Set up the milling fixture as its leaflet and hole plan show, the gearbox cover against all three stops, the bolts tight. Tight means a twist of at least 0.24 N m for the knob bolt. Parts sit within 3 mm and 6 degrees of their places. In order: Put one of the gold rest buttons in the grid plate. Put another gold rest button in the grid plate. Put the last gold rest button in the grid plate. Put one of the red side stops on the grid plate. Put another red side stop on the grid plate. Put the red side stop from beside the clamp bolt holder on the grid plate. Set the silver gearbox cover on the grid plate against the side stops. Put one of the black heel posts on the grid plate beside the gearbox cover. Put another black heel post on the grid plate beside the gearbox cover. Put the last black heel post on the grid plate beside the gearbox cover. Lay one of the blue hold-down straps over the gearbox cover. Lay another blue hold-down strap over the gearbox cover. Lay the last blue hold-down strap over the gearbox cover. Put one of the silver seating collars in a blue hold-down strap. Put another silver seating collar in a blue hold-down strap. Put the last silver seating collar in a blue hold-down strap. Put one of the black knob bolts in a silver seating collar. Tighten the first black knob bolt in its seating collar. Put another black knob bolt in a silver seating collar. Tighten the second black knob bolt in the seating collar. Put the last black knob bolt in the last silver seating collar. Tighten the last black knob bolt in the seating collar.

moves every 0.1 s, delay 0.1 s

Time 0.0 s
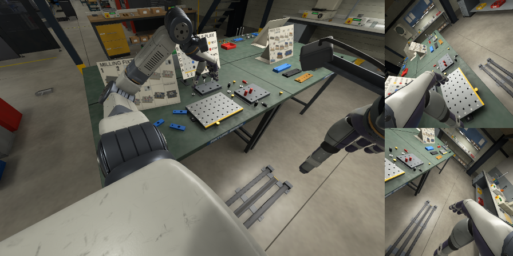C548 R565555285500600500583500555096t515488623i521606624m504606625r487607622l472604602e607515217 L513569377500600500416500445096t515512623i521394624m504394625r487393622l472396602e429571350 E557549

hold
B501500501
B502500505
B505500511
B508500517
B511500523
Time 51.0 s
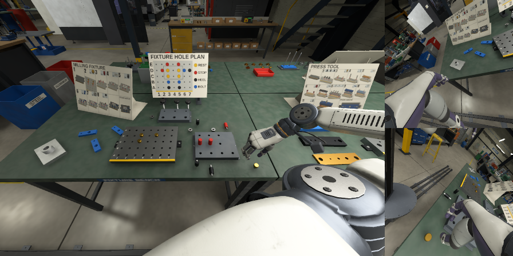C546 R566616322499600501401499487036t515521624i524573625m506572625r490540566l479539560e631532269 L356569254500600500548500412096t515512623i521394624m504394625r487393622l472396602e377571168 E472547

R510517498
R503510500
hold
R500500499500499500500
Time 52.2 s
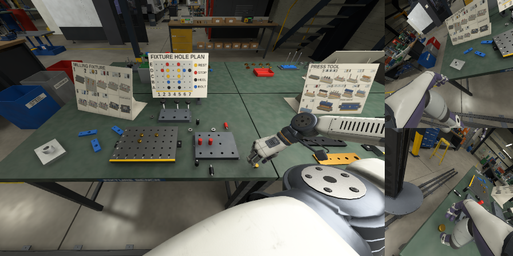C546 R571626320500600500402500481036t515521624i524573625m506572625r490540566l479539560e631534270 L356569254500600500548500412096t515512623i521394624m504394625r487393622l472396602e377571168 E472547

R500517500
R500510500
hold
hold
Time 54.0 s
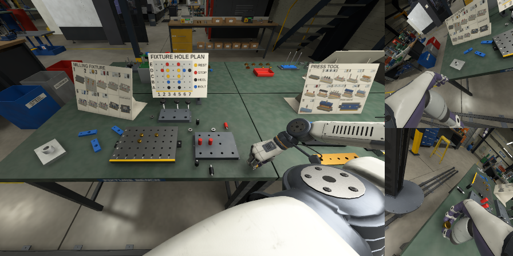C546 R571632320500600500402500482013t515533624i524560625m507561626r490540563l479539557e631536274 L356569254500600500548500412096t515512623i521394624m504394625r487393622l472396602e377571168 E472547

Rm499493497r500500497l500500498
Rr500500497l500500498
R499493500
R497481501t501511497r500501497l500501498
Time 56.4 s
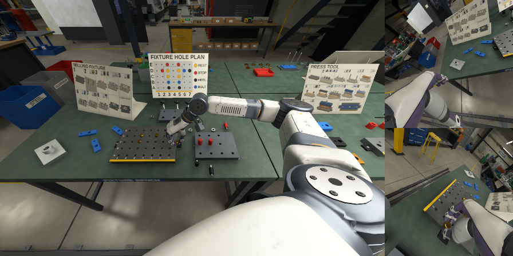C546 R478621344500600499402500481012t515533624i524560625m506560626r490543556l478541551e582573337 L356570254500600500548500412096t515512623i521394624m504394625r487393622l472396602e377572168 E472547

R446499515e446503515
R450499514e451504510
R461503511e461503506
R477510506
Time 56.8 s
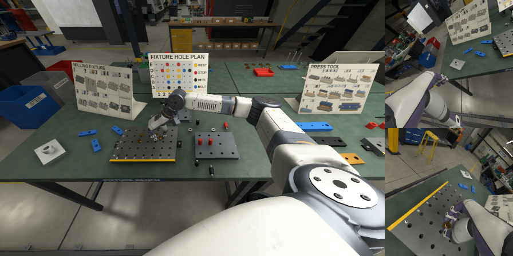C546 R458621350501600499402500481012t515533624i524560625m506560626r490543556l478541551e561574343 L356570254500600500548500412096t515512623i521394624m504394625r487393622l472396602e377571168 E472547

R491512502
Rt500510497i499496499m500493497
hold
R501500500
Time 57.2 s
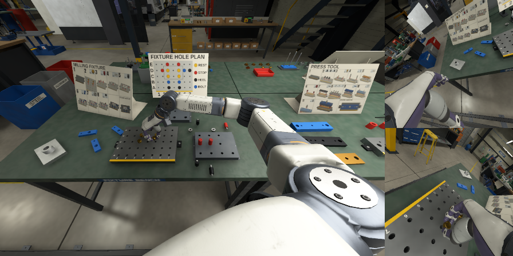C546 R452624351500600500402500481012t515533624i524560625m506560626r490543556l478541551e555576343 L356569254500600500548500412096t515512623i521394624m504394625r487393622l472396602e377571168 E472547

hold
hold
R500500500
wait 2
R501501499502500504500
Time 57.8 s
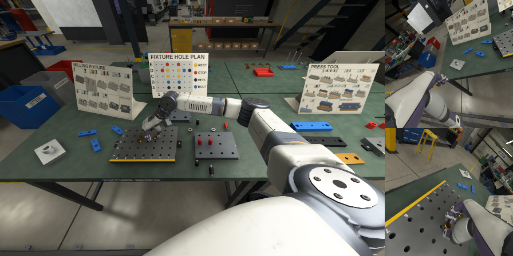C546 R452624351500600500402500481012t515533624i524560625m506560626r490543556l478541551e555576343 L356569254500600500548500412096t515512623i521394624m504394625r487393622l472396602e377571168 E472547

R501502497503500507500
R502504498503500506500
R501504499
R500506500
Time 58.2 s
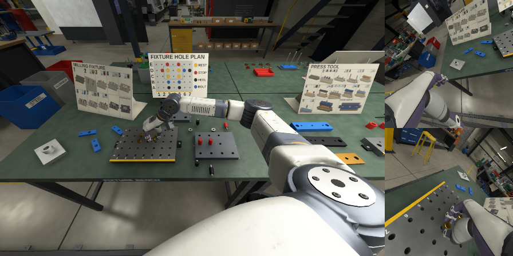C546 R452625351493600503402494481012t515533624i524560625m506560626r490543556l478541551e559578342 L356569254500600500548500412096t515512623i521394624m504394625r487393622l472396602e377572168 E472547

R499507500
R499509500
R500508500
R501506500
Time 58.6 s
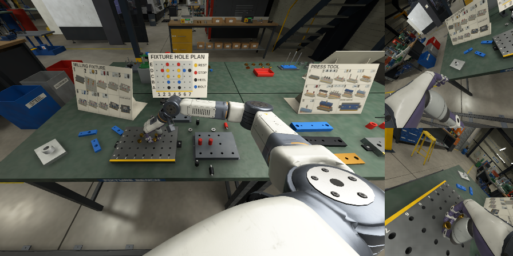C546 R452627351493600503402494481012t515533624i524560625m506560626r490543556l478541551e559579342 L356570254500600500548500412096t515512623i521394624m504394625r487393622l472396602e377572168 E472547

hold
hold
R500502500t500505499i500498500m500496499
Rt500499500i500499500m500499500
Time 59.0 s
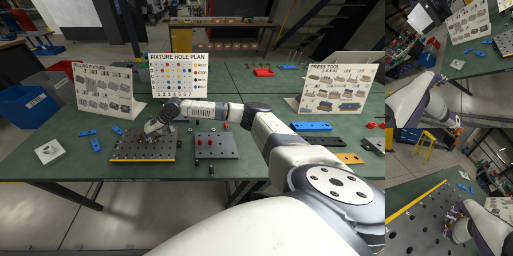C546 R452628351493600503402494481012t515533624i524560625m506560626r490543556l478541551e558579342 L356569254500600500548500412096t515512623i521394624m504394625r487393622l472396602e377572168 E472547

Rt500498500i500502500m500502500
Rt500496500i500504500m500504500
Rt500493500i500508500m500508499r500499502l500499501
Rt500492500r500497503l500498505
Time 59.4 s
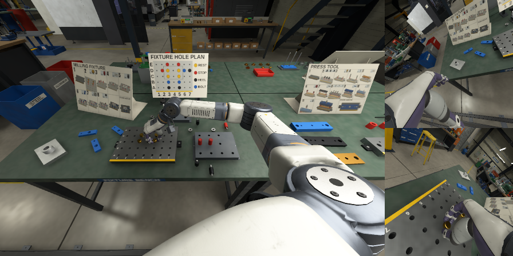C546 R452628351493600503402494481016t515532624i524562625m506563626r490543556l478541551e558579342 L356569254500600500548500412096t515512623i521394624m504394625r487393622l472396602e377572168 E472547

Rt500492500m500503499r500499505l500499504
Rt500493501i500501500r500499503l500499503
Rt500494501m500499500r500500502l501499504
Rr500501504l501499504
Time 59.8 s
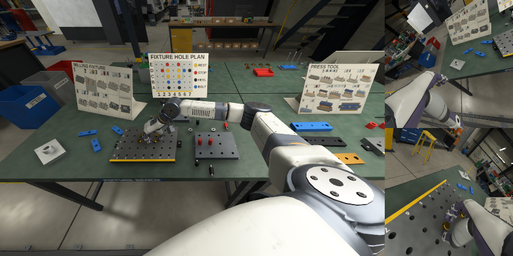C546 R452628351493600503402494481027t515526624i524568626m506568625r490541560l478540555e558579342 L356569254500600500548500412096t515512623i521394624m504394625r487393622l472396602e377572168 E472547

R501497500r500500504l501500504
R501487500
R501473500t500499500
R500460500t500503500r500499501
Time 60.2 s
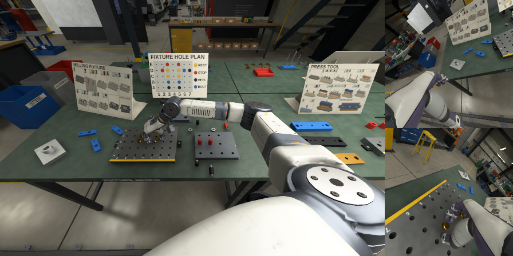C546 R452627350494600503402494481031t515522625i524568626m506568625r490541564l479539559e559578342 L356569254500600500548500412096t515512623i521394624m504394625r487393622l472396602e377572168 E472547

R500456500t500504500r500499501
R499458500r500499501e500480505
R500467500e499483504
R500475500e499486503
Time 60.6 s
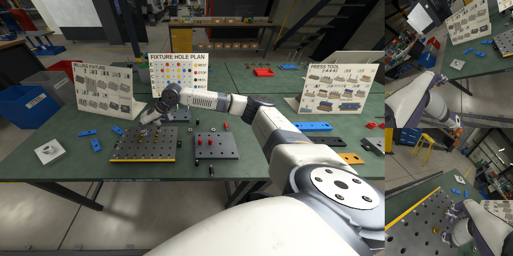C546 R452611351493600503402494481028t515525625i524568626m506568625r490540565l479539559e559572344 L356569254500600500548500412096t515512623i521394624m504394625r487393622l472396602e377572168 E472547

R500485500
R500493500
hold
hold
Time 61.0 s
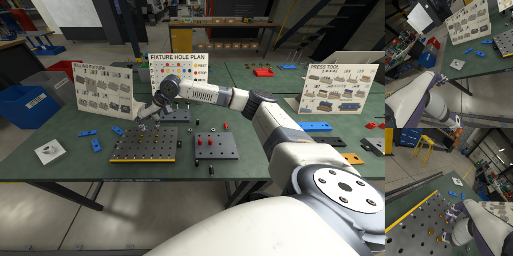C546 R452605350493600503402494481028t515525625i524568626m506568625r490540566l479539559e558569345 L356570254500600500548500412096t515512623i521394624m504394625r487393622l472396602e377572168 E472547

hold
Rt500496501i499505501m500496498
Rt500485502i497518502m499484486
Rt500472501i495528501m499475467
Rt500469498i495531497m500481456
Rt500476496i494520496m501494468
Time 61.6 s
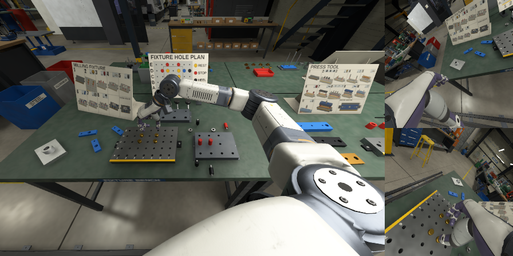C546 R452605350493600503402494481048t515506627i520591628m505546602r490540566l479539559e558569345 L356570254500600500548500412096t515512623i521394624m504394625r487393622l472396602e377572168 E472547

Rm501499485
Ri497503499m500499494
Rm500499496
R502500501t500510501i499495501
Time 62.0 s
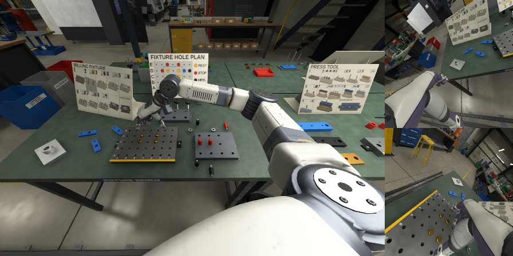C546 R452605350493600503402494481071t515488623i515605624m506543577r490540566l479539559e558569345 L356570254500600500548500412096t515512623i521394624m504394625r487393622l472396602e377572168 E472547

R513503505498500500500t500517502i500489502
R527506511496501499500t500516501i500488501
R543510517495502499500t500513500i500492499
R553511521494502498500t500512500
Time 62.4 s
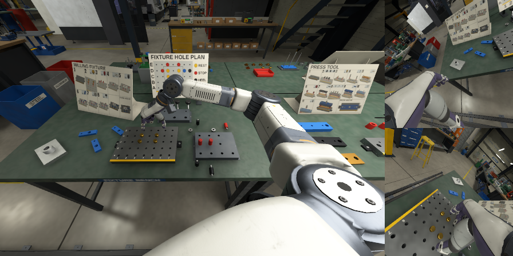C546 R458606353494600500402494482049t515504625i515592627m506543575r490540566l479539560e566570343 L356570254500600500548500412096t515512623i521394624m504394625r487393622l472396602e377572168 E472547

R558512523493502498500t500514500i500493499
R558513523492502498500t500513500i500488500e539498487
R558513522492502498500t500510500i500487500
R558513523493503498500t500501500i500488500
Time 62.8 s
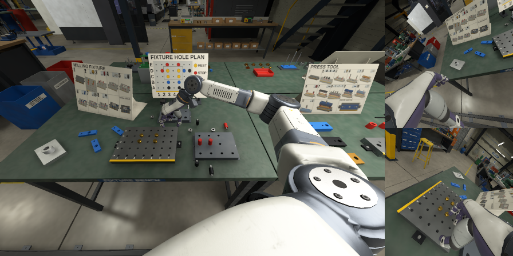C546 R477610360496600492401495485031t515518625i515584625m506543575r490540566l479539560e577570340 L356570254500600500548500412096t515512623i521394624m504394625r487393622l472396602e377572168 E472547

R558512523493503498500t500501500i500495500
R559513523493502498500t500502500i500495500
R558513523492502498500t500501500i500498500m500500499
R558514523492502498500t501506499i501492499m500500498r500501499l500500499
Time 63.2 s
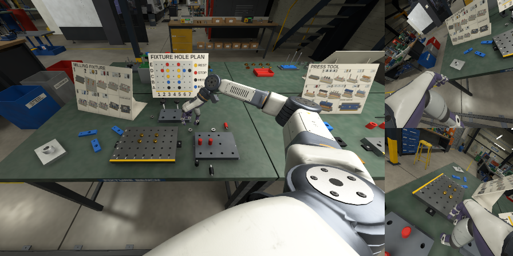C546 R499614369498599483401496489022t515521625i515574625m506543575r490540566l479539560e589570335 L356569254500600500548500412096t515512623i521394624m504394625r487393622l472396602e377572168 E472547

R558514523493502498500t500503500i500497500m500501500r500501500l500499500e512498493
R558513523493502498500t501508499i501493499m500500499r500500499l500500499e509496495
R558513523493502497500t499498500i499502500m500500501r500500501l500500501
R557512522493502497500
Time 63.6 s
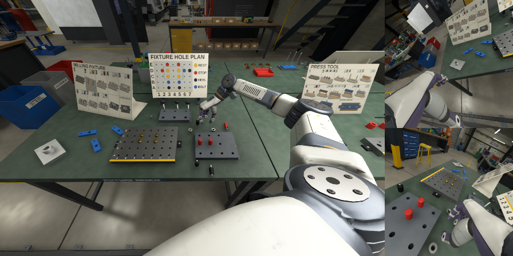C546 R521619378499597474400497492015t515526624i516569625m506544574r490541565l479539559e594569332 L356570254500600500548500412096t515512623i521394624m504394625r487393622l472396602e377572168 E472547

R553512521493502498500
R549511519494502498500t500498500
R537509515495502498500
R526506510497501498500
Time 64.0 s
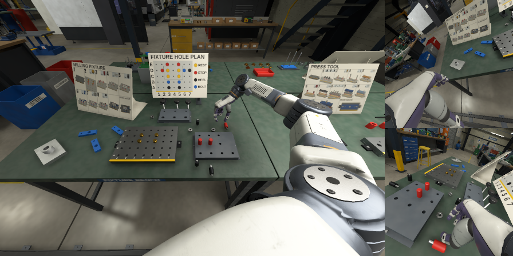C546 R541624386500594465400499495019t515523624i515570625m506543574r490541566l479539560e593570332 L356569254500600500548500412096t515512623i521394624m504394625r487393622l472396602e377571168 E472547

R513503505
hold
hold
hold
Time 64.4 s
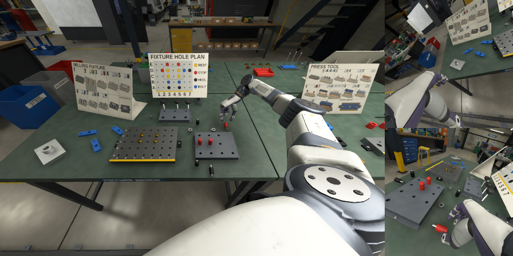C546 R549625389502593463400500496019t515523624i515570625m506543574r490541566l479539560e590571334 L356569254500600500548500412096t515512623i521394624m504394625r487393622l472396602e377571168 E472547

R502504500
R504509499500499500500
R505516498
R503520497
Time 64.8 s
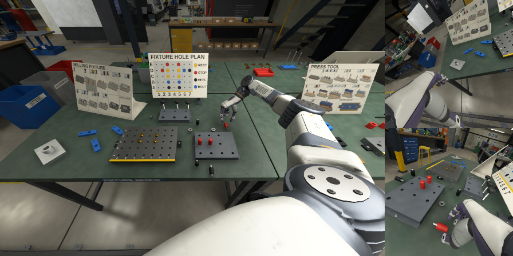C546 R550627388502593463400500495019t515523624i515570625m506543574r490541566l479539560e590571334 L356569254500600500548500412096t515512623i521394624m504394625r487393622l472396602e377571168 E472547

R501520496
R500516496
R500510498
hold
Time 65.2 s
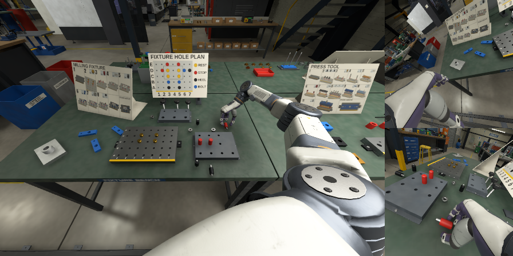C546 R550634387502593462400500495019t515523624i515570625m506543574r490541566l479539560e590574333 L356569254500600500548500412096t515512623i521394624m504394625r487393622l472396602e377571168 E472547

hold
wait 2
Rt500511500i501490500
hold
Rt500502500i500499500
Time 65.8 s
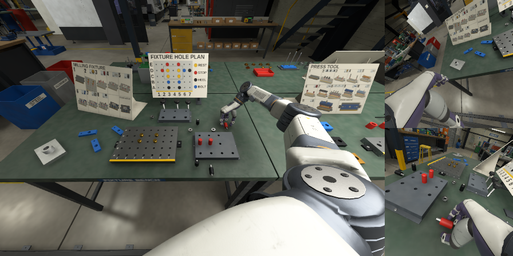C546 R550634387502593463400500495013t515527624i515566625m506543574r490541566l479539560e590574333 L356569254500600500548500412096t515512623i521394624m504394625r487393622l472396602e377571168 E472547

Rt500506498i500495498m500500499r500500499l500500499
Rt500511497i501489497m500500497r500500497l501500497
Rt501515496i502485496
Rt501508498i501492498m500500497r500500497
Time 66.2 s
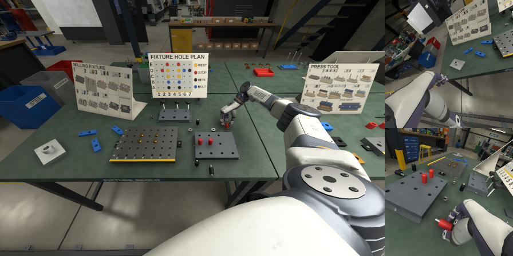C546 R550635387502593463400500495006t515532624i515562624m506543573r490541565l479539559e590574333 L356569254500600500548500412096t515512623i521394624m504394625r487393622l472396602e377571168 E472547

Rt501505499i501495499m500500497r500500497l501500497
Rm500500497
Rm500500497r500500497
Rm500500497r499500497l500500498
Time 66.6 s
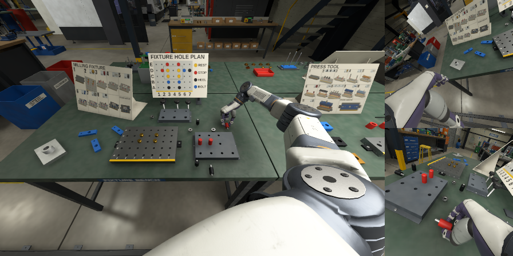C546 R550635387502593463400500495006t516532624i516562625m506543569r491540561l480539555e590574333 L356569254500600500548500412096t515512623i521394624m504394625r487393622l472396602e377571168 E472547

Rt500507498i500494498m500500497
R500499500
R500496500m500501498r500501498l500501499
R500493501
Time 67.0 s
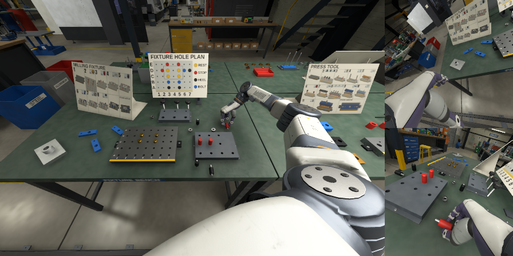C546 R550634387502593463400500495006t515532624i515562625m507543566r490540559l479539553e590574333 L356569254500600500548500412096t515512623i521394624m504394625r487393622l472396602e377571168 E472547

R500490502
R499491502m500501499r500502499l500501499e500493502
hold
hold
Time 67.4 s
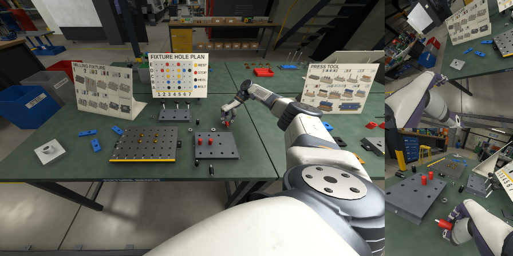C546 R550631388502593463400500495007t515532624i515563625m507545564r490542557l478541552e590572333 L356569254500600500548500412096t515512623i521394624m504394625r487393622l472396602e377571168 E472547

hold
hold
R497486499502499500500
R492474498504499500500
R478471496510498501500
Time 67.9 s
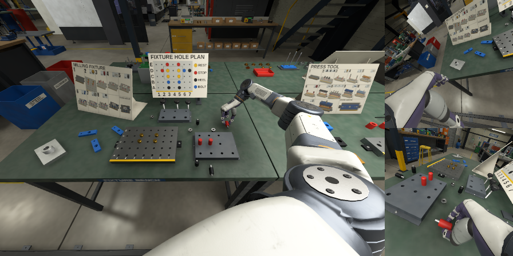C546 R549629387502593464400500494007t515532624i515563625m507545564r490543557l478541552e592570332 L356570254500600500548500412096t515512623i521394624m504394625r487393622l472396602e377572168 E472547

R465480491516497502500
R455488489520496503500
R454494489521496503500t501508498i501491498
R453497489521496503500t501510497i501490497m500500499l500501499
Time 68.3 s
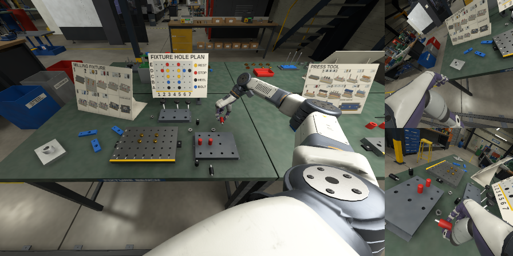C546 R536622385501599484400499490007t515532624i515563625m507545564r490543557l478541552e599568328 L356570254500600500548500412096t515512623i521394624m504394625r487393622l472396602e377572168 E472547

R454498489521496503500t502512497i502488497r500501499e508497494
R453498489521496503500t502513496i502487495e505498496
R453498489522496503500t502515496i503485495e500500500
R453499489521496503500e498503501
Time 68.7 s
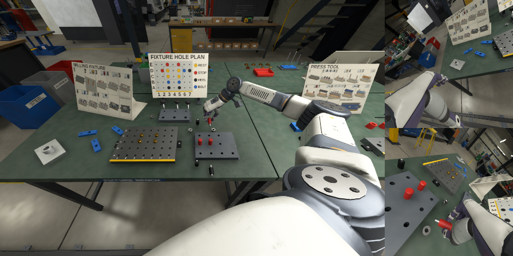C546 R521621382498600508401499485006t515532624i515562625m507545563r490543556l478542551e601568327 L356570254500600500548500412096t515512623i521394624m504394625r487393622l472396602e377572168 E472547

R453499489521496503500t501516495e494504504
R453499489521496504500t501513496i501487496e492506505
R454498490521496505500t501511497i501489497e490507506
R455499490521496506500t502513496i502487496
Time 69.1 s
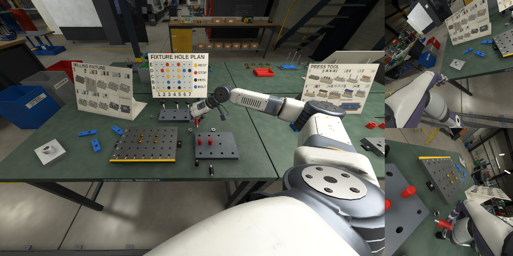C546 R500620379492592538402500479006t515533624i516562625m507545563r490543556l478542551e598570329 L356570254500600500548500412096t515512623i521394624m504394625r487393622l472396602e377572168 E472547

R454499490521496506500t502514496i502485495
R454500489521496506500t502515495i502484494
R454500490521496506500t502516495i502483494
R454500490521496506500
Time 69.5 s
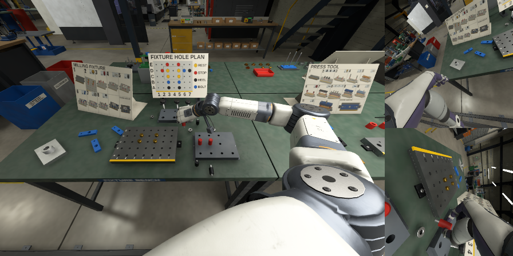C546 R485620376484580558403499475006t515533624i515562625m507545563r490543556l478542551e593574331 L356570254500600500548500412096t515512623i521394624m504394625r487393622l472396602e377572168 E472547

R454500490521496506500
R455501491521496506500
R456500491521496506500
R458501492520496505500
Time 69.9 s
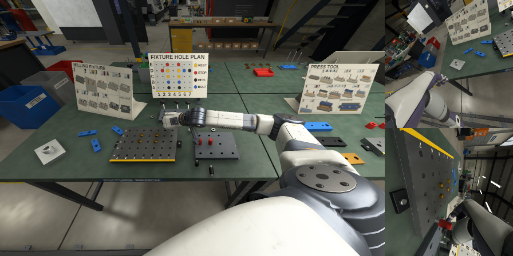C546 R467619372474560576405498469006t516533624i515562625m507545563r490543556l478542551e583586332 L356570254500600500548500412096t515512623i521394624m504394625r487393622l472396602e377572168 E472547

R463502493518497505500
R474507496513498503500
R486512497507499502500
R496510499t501514496i502486496
